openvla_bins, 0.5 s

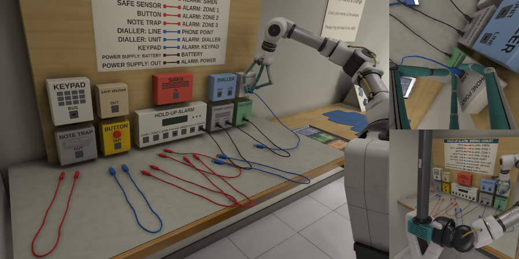R 267 -183 1246, -21 77 60, -52 -61 60, 26, tips 0 -19 167, 17 10 199, -17 10 199. Base. Camera 495, 5 -92 -39

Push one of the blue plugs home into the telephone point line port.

135 135 117 135 126 133 39 128 128 128 128 128 128 128 128 128 128 128 128
